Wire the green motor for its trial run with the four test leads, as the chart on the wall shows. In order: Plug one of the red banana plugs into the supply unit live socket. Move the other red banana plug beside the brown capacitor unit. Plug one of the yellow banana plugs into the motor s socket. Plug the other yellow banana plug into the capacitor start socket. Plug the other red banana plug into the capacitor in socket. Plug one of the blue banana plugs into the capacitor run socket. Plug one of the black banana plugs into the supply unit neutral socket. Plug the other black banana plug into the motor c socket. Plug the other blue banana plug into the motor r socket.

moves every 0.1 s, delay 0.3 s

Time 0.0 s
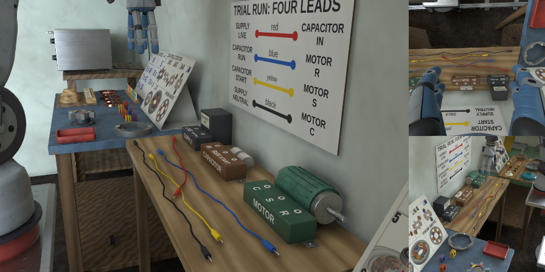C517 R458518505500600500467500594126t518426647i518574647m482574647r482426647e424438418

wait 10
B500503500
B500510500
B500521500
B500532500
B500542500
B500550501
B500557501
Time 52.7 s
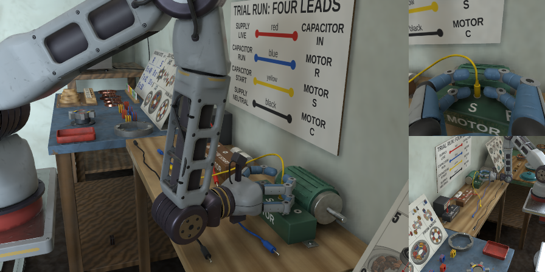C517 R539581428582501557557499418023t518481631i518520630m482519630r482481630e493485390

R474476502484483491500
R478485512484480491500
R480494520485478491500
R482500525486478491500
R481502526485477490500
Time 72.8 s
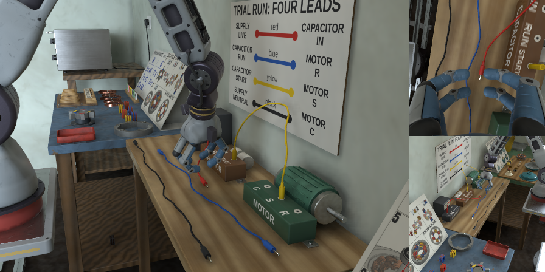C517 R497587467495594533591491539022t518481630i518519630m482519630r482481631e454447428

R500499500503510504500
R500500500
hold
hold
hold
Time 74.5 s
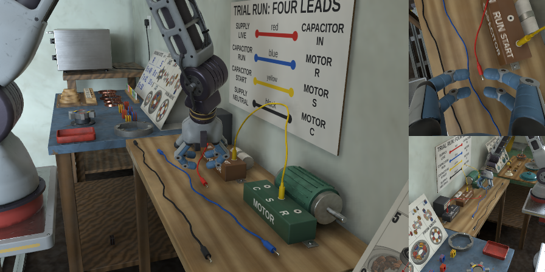C517 R497585467497591542600500508022t518481630i518519630m482519630r482481631e454447427

R504500489 B500512500
R504500488 B500513500
R504500487 B500513500
R505500486 B500514500
R505500486 B500514500
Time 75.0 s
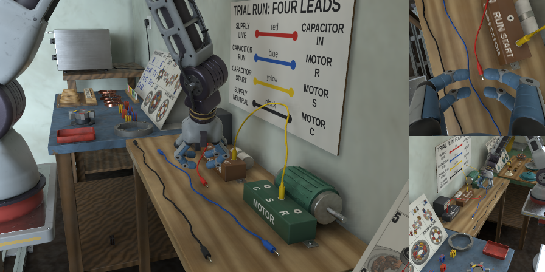C517 R497585467497591542600500508022t518481630i518519630m482519630r482481631e453447429

R506501486 B500515500
R505500485 B500516500
R506500484 B500517500
R506500484 B500517500
R506500483 B500517500
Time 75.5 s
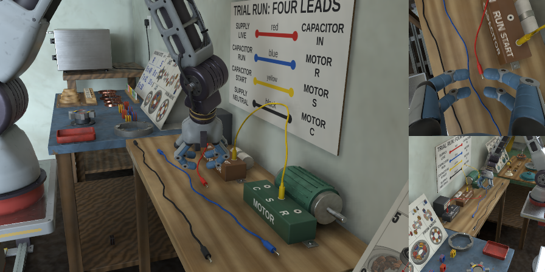C517 R497586466497591542600500508022t518481630i518519630m482519630r482481631e452448432

R505499483 B500517500
R506500483 B501517500
R506500483 B501517500
R507500483 B500518500
R506499483 B499518500
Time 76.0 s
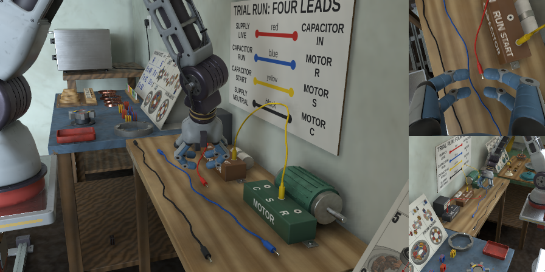C517 R498585466497591542600500508022t518481630i518519630m482519630r482481631e450448436

R506501483 B500518500
R506500483 B501518500
R506501483 B500518500
R506500483 B499518500
R506500483 B500517500
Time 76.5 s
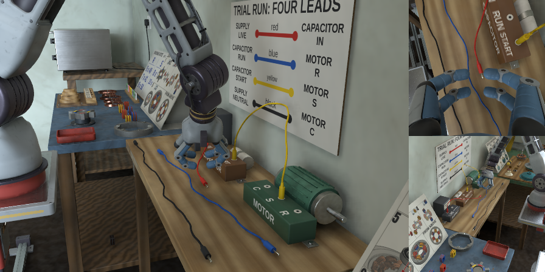C517 R498586466497591542600500508022t518481630i518519630m482519630r482481631e449449440

R506500484 B501517500
R506500484 B500516500
R506500485 B500516500
R505500484 B500516500
R505501486 B500515500
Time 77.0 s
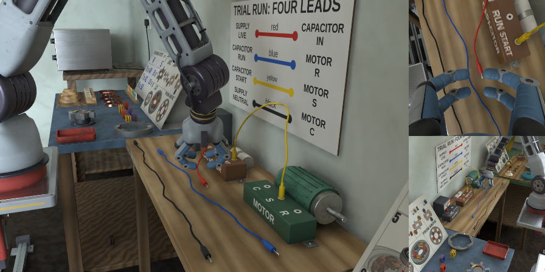C517 R498586466497591542600500508022t518481630i518519630m482519630r482481631e447450444

R504500486 B500514500
R505501487 B500514500
R504499487 B500514500
R505500488 B500513500
R504500489 B500511500
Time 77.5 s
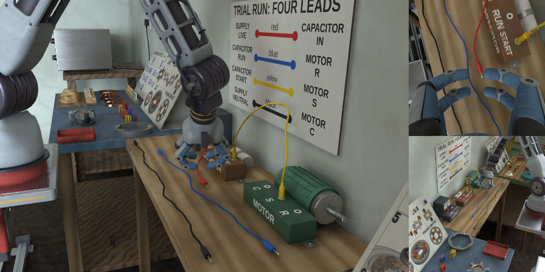C517 R498586465497591542600500508022t518481630i518519630m482519630r482481631e446452447

R503500490 B500510500
R503500491 B500510500
R503500492 B500509500
R503500492 B500508500
R503500493 B500507500
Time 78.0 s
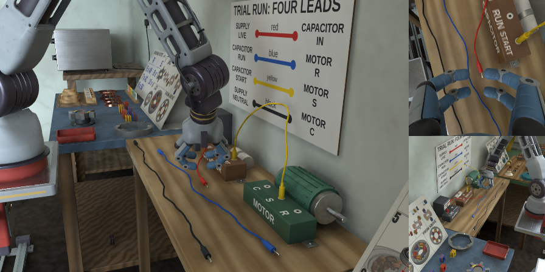C517 R498586465497591542600500508022t518481630i518519630m482519630r482481631e445453450

R502500494 B500506500
R501500495 B500505500
R501500496 B500504500
R501500498 B500503500
R501500498
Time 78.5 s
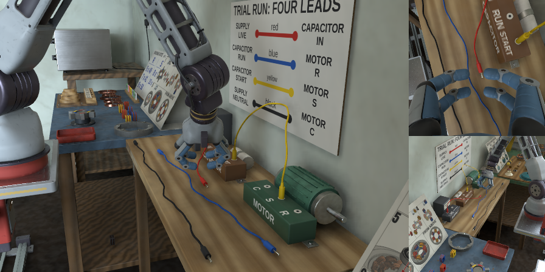C517 R498585465497591542600500508022t518481630i518519630m482519630r482481631e444453451

hold
hold
hold
R499503506497496498500
R498507512494492495500
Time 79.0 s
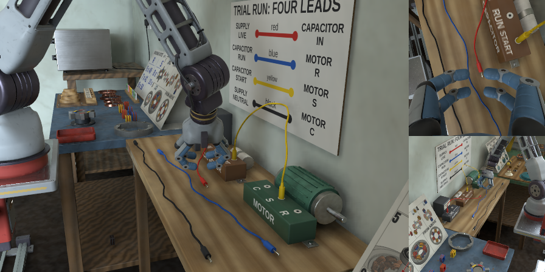C517 R498586465497591542600500508022t518481630i518519630m482519630r482481631e444453452

R497513520491487491500
R497518524490484489500
R498523522492487492500
R500525515495492495500
R500522509
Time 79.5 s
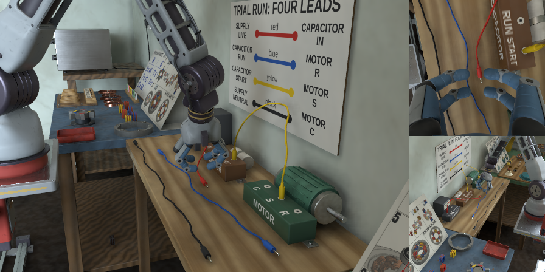C517 R497591472501595531596491525022t518481630i518519630m482519630r482481631e444453459

R500517505t500501500i500498500m500499500r500502500
R500512503t500505500i500495500m500495500r500505500
R500508501r500505500
Ri500495500m500495500r500505500
R500501500t500503500i500495500m500495500r500505500
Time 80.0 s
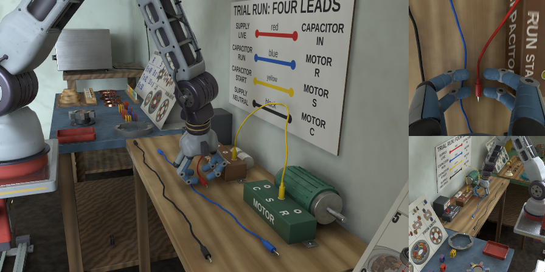C517 R497601477503596527594488532019t518482630i518517630m482518630r482483631e451457462

Ri500495500m500495500r500505500
R501501501500500500500t500503500i500495500m500495500r500505500
Rt500503500i500495500m500498500r500505500
Rt500504500i500495500m500501500r500500499
Rt500504500i500495500r500500499
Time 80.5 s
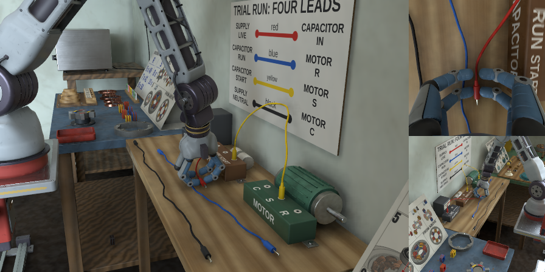C517 R497602477503596527594488532006t518488631i518510631m482512631r482487631e451458463

Rt500504500i500495500
R500501500t500504500i500495500
Rt500504500i500495500r500500501
Rt500505499i500495499
Rt500506499r500499501
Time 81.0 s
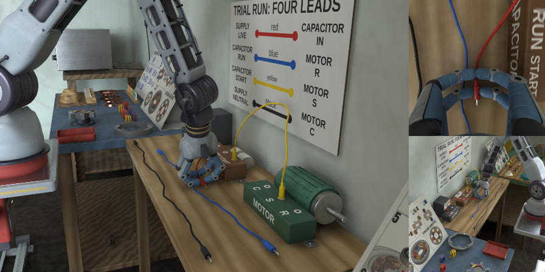C517 R497602477503596527594488532000t518492631i518505632m482513631r482487630e451458463

hold
Rt500506498
Rt500507494i500488492m500491496r500508497
Rt500514488i500477482m500481488r500518489
Rt500520482i500469471m500472479r500527480
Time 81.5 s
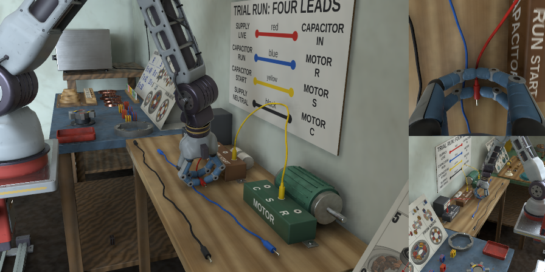C517 R497602477503596527594488532000t518494633i518506634m482513631r482487630e451458463

Rt500521480i500467468m500472477r500529477
Rt500521481i500468469
Rt501521482i500468470m500473478
R501498500
R501495500
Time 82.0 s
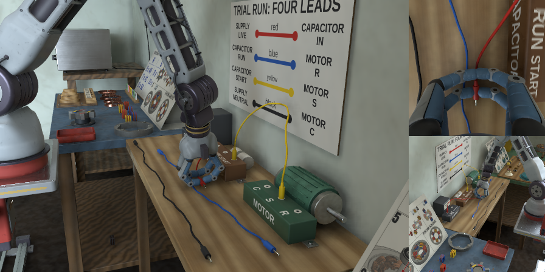C517 R497602477503596527594488532000t518496631i518504632m482509629r482488630e451458463

R501488503503503501500
R500480507507506502500
R500473512514510503500
R501471518520514503500
R502472521526518504500
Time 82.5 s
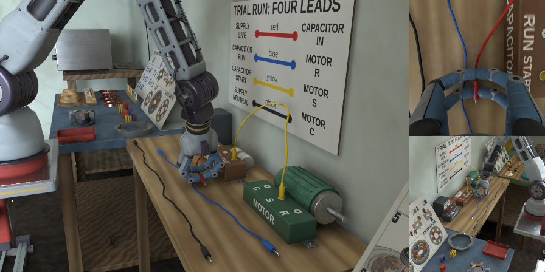C517 R497597478503595531595488528000t519496631i518504632m482509629r482488630e448455462

R503474522530520505500
R505478521531522504500
R507482519531522504500
R507486518531522503500
R508490517530523502500
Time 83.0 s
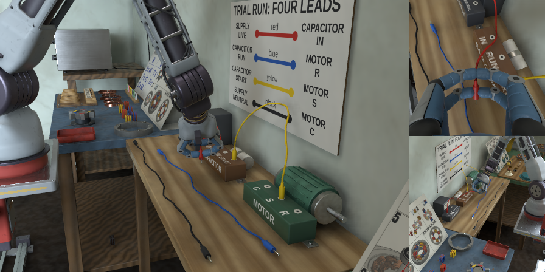C517 R499582490513573567599491491000t519496631i518504632m482509629r482488630e446454456

R507491517527523500500
R506491517525523499500
R504491517521522497500
R503492518517521496500
R503492519513520494500
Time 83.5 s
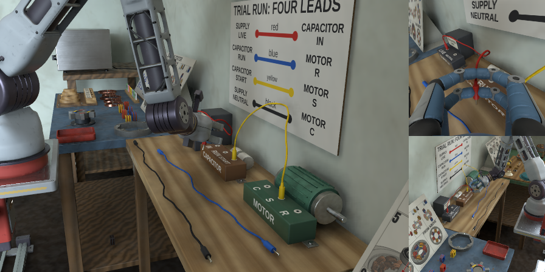C517 R503575500543534584587508452000t519496631i518504632m482509629r482489630e454462452

R504493519509519492500
R506496520505517490500
R508502522502514489500
R509507522500511490500
R510510521499509491500
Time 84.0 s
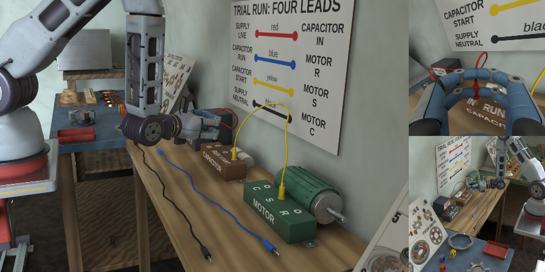C517 R507570509572511568568511427000t519496631i518504632m482509629r482489629e462469466

R509510516498507492500
R506508511499504494500
R502504505499502497500
R501502503500501499500
R500499501
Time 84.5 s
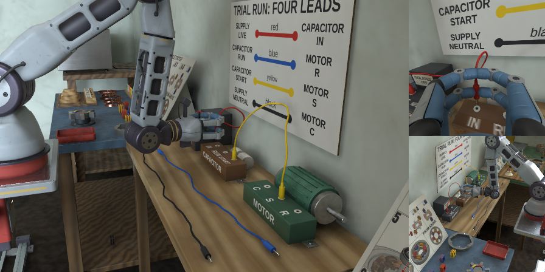C517 R511574518582500557557501418000t519496631i518504632m482509630r482489629e469480483

hold
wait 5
R501500499
hold
hold
hold
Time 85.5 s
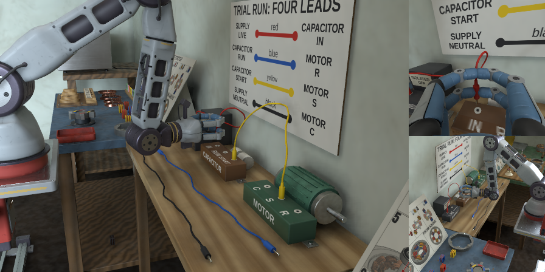C517 R511574518582500557557500418000t519496631i518504632m482509630r482489629e469481484

R499503499501500499500
R499507498502500498500
R499511498503500498500
R499512499503500498500
R501510500502500498500
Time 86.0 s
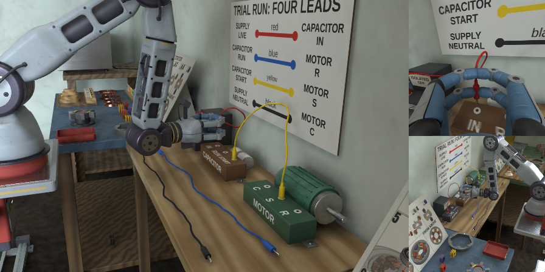C517 R512575518582498557557500418000t519496631i518504632m482509630r482489629e471483484

R502508501
R501506500
R500505500r500528478
R500503499
hold
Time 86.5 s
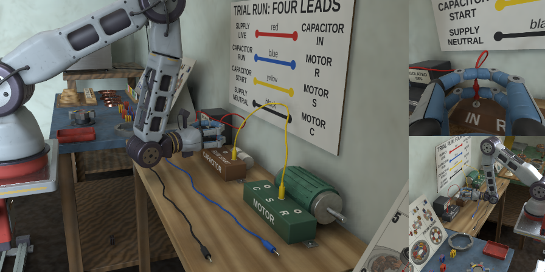C517 R512580518582494557557502418000t519496631i518504632m482509629r482489629e475491485

hold
hold
R500503499
R500505499
R500509500
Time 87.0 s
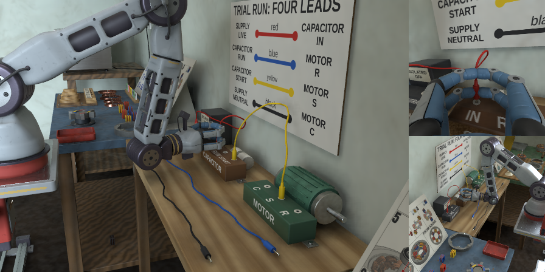C517 R512581518582494557557502418000t519496631i518504632m482509629r482489629e475491485

R500511500
R501512500
R501511499
hold
hold
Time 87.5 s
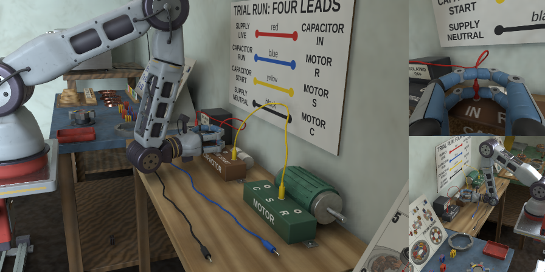C517 R512583518582493556557502418000t519496631i518504632m482509629r482489629e476495485

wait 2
R501506499
R501503499
R501501499
R501499500
hold
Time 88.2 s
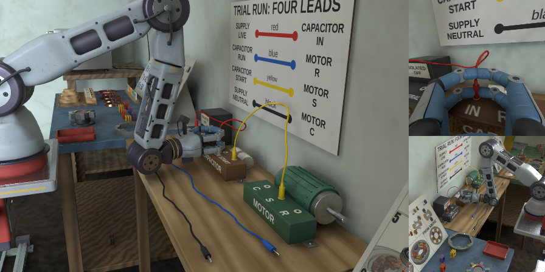C517 R512583518582494557557502418000t519496631i518504632m482509629r482489630e476494485

hold
R500500499t499520482i500468471r500528478
Rt499513488i500477480m500480485r500521485
R500500499t499498496i500497493m500496496r500506496
Rt500487501i500513499m500508501r500494501
Rt500486502i500516500m500511501r500492501
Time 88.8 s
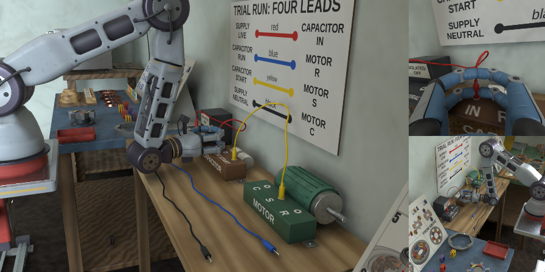C517 R511583518582494557557502418000t519496631i518504632m482509630r482489630e476494485

Rm500512502r500490502
Rt500495500i500507501m500506501r500493501
Rr500498500
Rm500499500
R497500498
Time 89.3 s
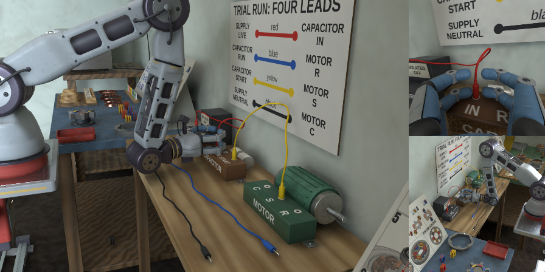C517 R511583517582494556557502418021t518481632i518518631m482519631r482481631e476494485

R493498495r500501500
R487491490501496502500
R481482486501491505500
R478473483499484506500
R478468485496476506500
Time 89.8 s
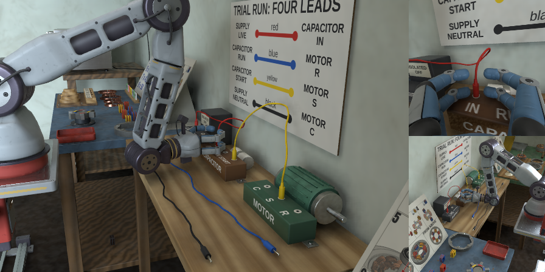C517 R509583516582494557557502418022t518480631i518519631m482519631r482480631e476493482

R482472487494476503500
R487481491493481500500
R493490496495488499500
hold
hold
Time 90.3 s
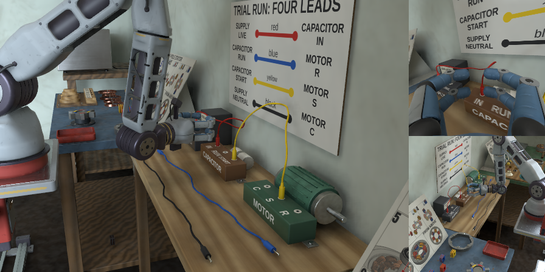C517 R499570510561504579579504439022t518481631i518519631m482519631r482481631e464472458

hold
B500494500
B500480500
B500463500
B500451500
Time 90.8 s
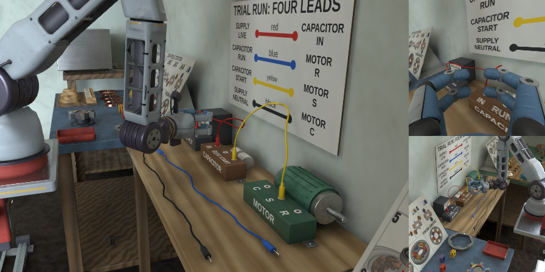C517 R497568509555506584584501445022t518481631i518519631m482519631r482481631e463470456

B500448500
B500453500
B500464500
B500481500
hold
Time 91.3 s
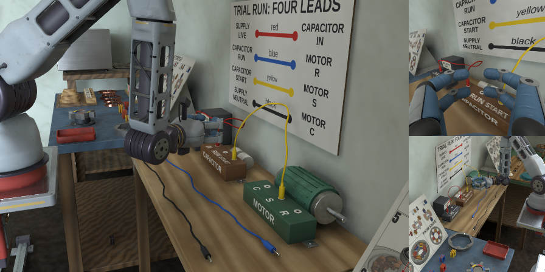C517 R505568487555506584584501445022t518481631i518519631m482519631r482481631e470470434

hold
hold
hold
hold
R498500502499498499500
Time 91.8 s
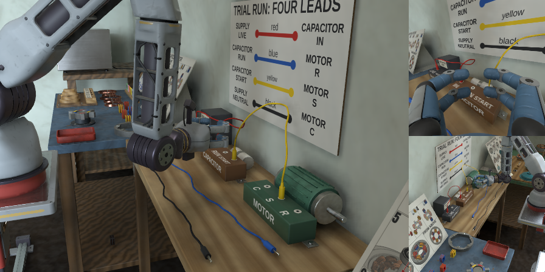C517 R507568483554506584584501445022t518481631i518519631m482519631r482481631e472470430

R496500504497495497500
R494500509494491494500
R491500512492487492500
R487501515490482489500
R484501517488479486500
R483501518487477484500
